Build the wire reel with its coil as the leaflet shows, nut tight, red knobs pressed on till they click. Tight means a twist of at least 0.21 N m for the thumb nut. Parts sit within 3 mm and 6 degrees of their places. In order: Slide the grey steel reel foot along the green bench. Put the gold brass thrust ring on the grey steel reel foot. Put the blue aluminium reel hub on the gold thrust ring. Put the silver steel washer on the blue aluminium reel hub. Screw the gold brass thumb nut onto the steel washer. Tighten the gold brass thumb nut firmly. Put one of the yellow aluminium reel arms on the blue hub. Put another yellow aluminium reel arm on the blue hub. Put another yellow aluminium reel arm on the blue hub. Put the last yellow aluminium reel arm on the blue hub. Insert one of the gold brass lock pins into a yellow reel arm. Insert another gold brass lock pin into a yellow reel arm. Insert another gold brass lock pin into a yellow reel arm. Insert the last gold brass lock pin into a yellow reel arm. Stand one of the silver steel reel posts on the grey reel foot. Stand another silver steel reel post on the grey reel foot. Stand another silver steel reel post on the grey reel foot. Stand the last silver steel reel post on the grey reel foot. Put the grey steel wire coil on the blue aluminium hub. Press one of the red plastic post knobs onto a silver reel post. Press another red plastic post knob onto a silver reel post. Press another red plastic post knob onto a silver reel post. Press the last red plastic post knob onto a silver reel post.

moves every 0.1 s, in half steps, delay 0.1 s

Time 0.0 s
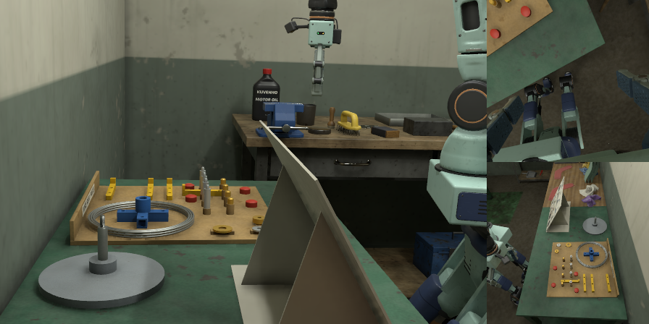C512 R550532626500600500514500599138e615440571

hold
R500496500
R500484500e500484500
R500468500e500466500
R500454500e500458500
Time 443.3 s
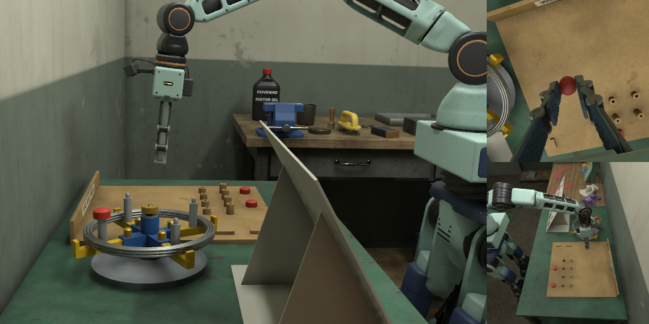C512 R458560551491600498488501599026e545461577

R487488428500496500500
R487488428499494502500
R489490427499494502500
R489488427500496500500
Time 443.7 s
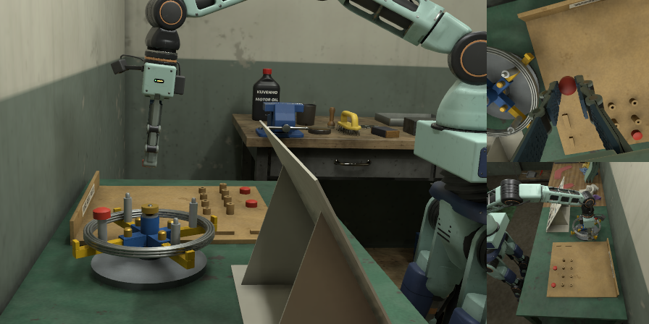C512 R455558535490600498484500599026e541463568

R487488428500496500500
R488490430500494500500e485520459
R490490437
R490494448499496502500
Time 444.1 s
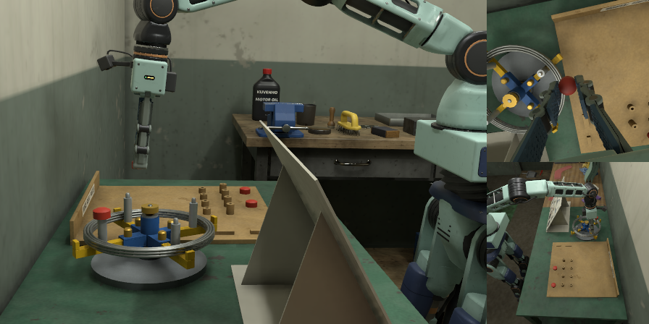C512 R453555519491600498480500598026e538467557

R493500453
R493502464
R493504470
R496506480
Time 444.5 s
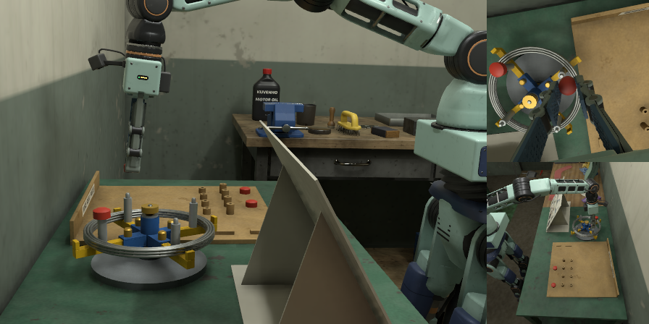C512 R451555510490599498479500598026e536470550

R496508486
R498504493500498500500
hold
R500500500
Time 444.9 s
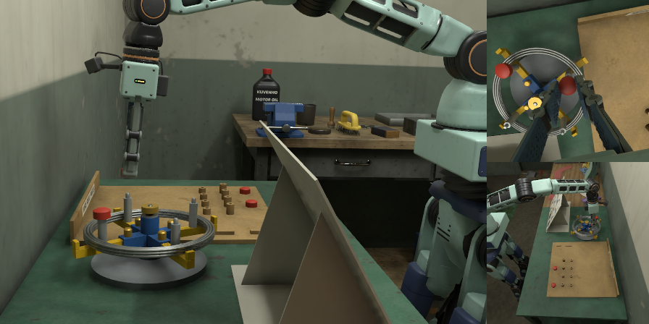C512 R450556508490600498478500598026e536472547

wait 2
R497502501
R497504501
R497508501
R500510500
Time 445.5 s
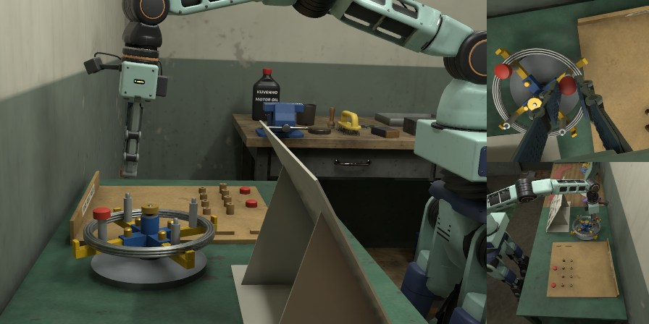C512 R450556508490600498478500598026e535473547

R500510500
R500510500
R500510500
R500510500
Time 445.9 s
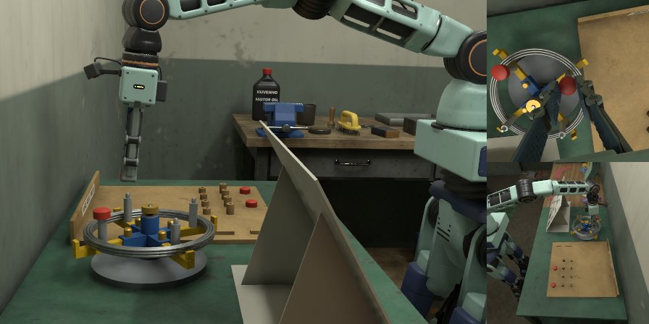C512 R450559508490600498478500598026e535474547

R500510500
R500512500
R500512500
R500510500
